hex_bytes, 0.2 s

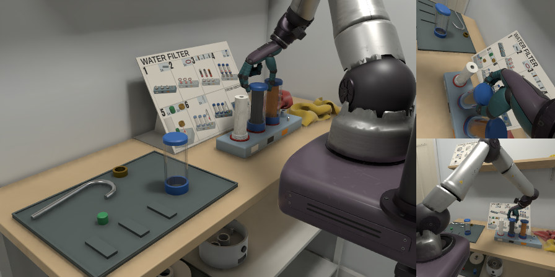R 151 307 1115, 0 100 0, -100 0 -6, 49, tips 15 14 124, 24 78 125, 6 77 125, -10 40 63, -21 40 56. Base. Camera 484, 0 39 92, 100 0 0

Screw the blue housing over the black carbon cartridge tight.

8007FD7F7805805C74A588018197EF7FD7DB7F08057E27FB8008007F17FA8007EA800800800
